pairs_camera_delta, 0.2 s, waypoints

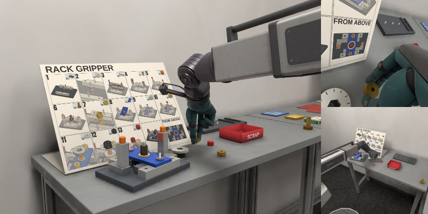R 103 91 885, -2 99 15, 31 -14 94, 18, tips 15 27 121, 24 58 122, 6 60 123, -8 28 64, -17 31 57. Camera 280, -1 -99 -16

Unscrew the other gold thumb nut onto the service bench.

position x=+24 y=+21 z=+18 rotation rx=+0.4 ry=+24.2 rz=+2.8 grip=-14 thumb thumb_x=+2 thumb_y=+14 thumb_z=-5 index index_x=-1 index_y=-7 index_z=-2 middle middle_x=+0 middle_y=-7 middle_z=-3 ring ring_x=+0 ring_y=+0 ring_z=-1 little little_x=+1 little_y=-1 little_z=+2
